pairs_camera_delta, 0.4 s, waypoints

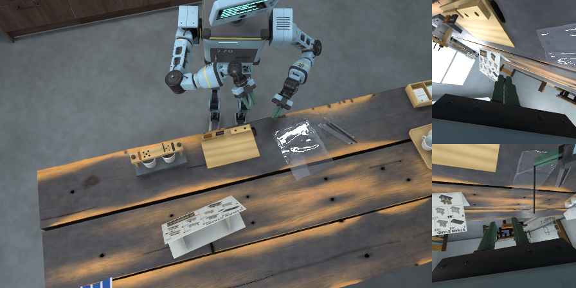R 181 -201 1829, 43 79 44, 79 -56 25, 32. L 338 -156 2062, -45 89 0, 89 45 8, 5. Base. Camera 2741, 0 -40 -92

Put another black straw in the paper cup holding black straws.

R: position x=+46 y=-17 z=-10 rotation rx=-0.2 ry=-2.2 rz=-5.7 grip=+1 | L: position x=-43 y=+18 z=-33 rotation rx=-13.9 ry=+4.1 rz=+9.2 grip=-5 | base forward=+0 left=+0 turn_left=+0.0
